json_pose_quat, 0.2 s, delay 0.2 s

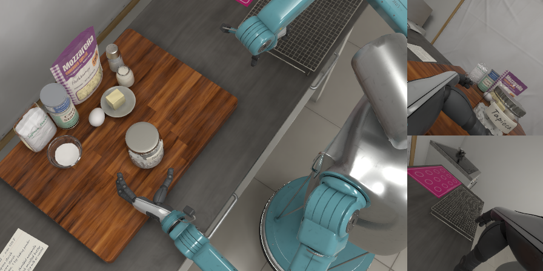R 427 -90 214, 0 0 -100, -10 -99 0, 96, tips 15 -12 123, 21 106 124, 4 106 125. L 507 363 110, 67 -74 -10, -74 -67 0, 96, tips 15 20 119, 21 -114 120, 4 -114 121. Camera 142 612 1395, 22 -31 -93, -81 -58 0
{"right": {"position": [0.427, -0.090, 0.214], "rotation": [0.000, 0.999, -0.051, 0.001], "gripper": 0.096, "thumb": [0.015, -0.012, 0.123], "index": [0.021, 0.106, 0.124], "middle": [0.004, 0.106, 0.125]}, "left": {"position": [0.507, 0.363, 0.110], "rotation": [0.271, 0.679, -0.303, 0.612], "gripper": 0.096, "thumb": [0.015, 0.020, 0.119], "index": [0.021, -0.114, 0.120], "middle": [0.004, -0.114, 0.121]}}

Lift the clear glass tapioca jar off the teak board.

{"left": {"position": [0.537, 0.330, 0.110], "thumb": [0.015, 0.021, 0.119]}}
